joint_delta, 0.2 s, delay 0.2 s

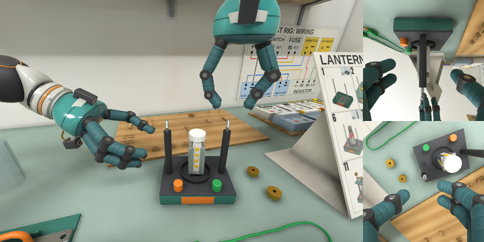R joints 110 67 -98 113 107 -74 5, 415 -183 1008, 0 0 -100, 53 85 0, 38, tips 0 -28 146, 12 27 147, -12 27 147. L joints 69 44 -68 82 -44 56 7, 449 -18 929, -24 -84 -49, 96 -29 4, 76, tips 0 47 146, 12 -46 147, -12 -46 147. Torso joints 486. Base. Head -16 24. Camera 197 -25 1077, 88 -25 -41, -27 -96 0

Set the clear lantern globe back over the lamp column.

R449576519518472488017501t500499500i500500500m500500500 L600611448525394598512504t500502500i500498500m500497500 E500500
